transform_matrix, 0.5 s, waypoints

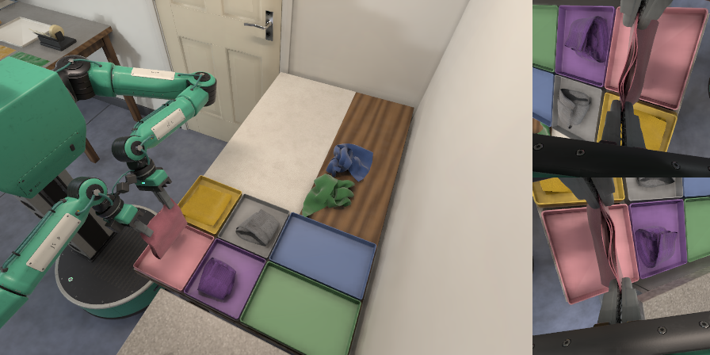R 518 -56 195, 45 13 -88, 89 0 45, 3. L 515 50 192, 45 -12 -88, -89 -1 -45, 3. Base. Camera 1016 -305 1013, -26 56 -79, 91 42 0
right matrix: -0.059 0.891 0.450 0.518 0.992 0.000 0.129 -0.056 0.115 0.454 -0.884 0.195; gripper: 0.003
left matrix: -0.052 -0.891 0.452 0.515 -0.992 -0.005 -0.124 0.050 0.112 -0.455 -0.884 0.192; gripper: 0.003
base: 0.000 0.000 0.000

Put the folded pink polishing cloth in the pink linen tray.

right matrix: -0.058 0.892 0.449 0.518 0.992 0.002 0.126 -0.053 0.112 0.453 -0.885 0.195; gripper: 0.000
left matrix: -0.052 -0.891 0.451 0.515 -0.992 -0.007 -0.127 0.053 0.116 -0.454 -0.884 0.192; gripper: 0.001
base: 0.000 -0.020 0.000
